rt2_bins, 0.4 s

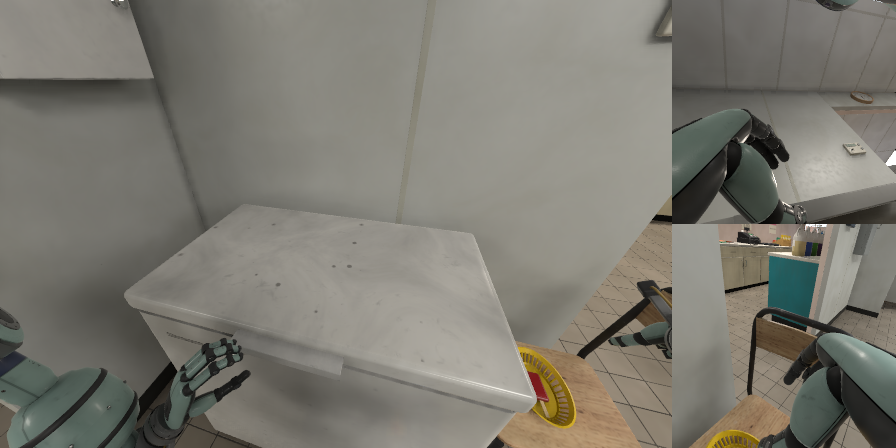R 557 -463 869, 48 7 -88, 31 -95 9, 42, tips 15 7 124, 15 86 125, 6 43 74, -10 40 66. L 326 266 837, 75 -66 2, 1 -2 -100, 52, tips 15 -14 124, 21 -80 125, 4 -80 125, -12 -81 122. Camera 135 24 1299, 83 23 -52, 26 -97 0

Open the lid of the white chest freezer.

0 135 124 52 138 119 98 143 128 128 128 128 128 128 128 128 128 128 128 128 153 105 114 126 123 127 118 128 128 128 128 128 128 128 128 128 128 128 128
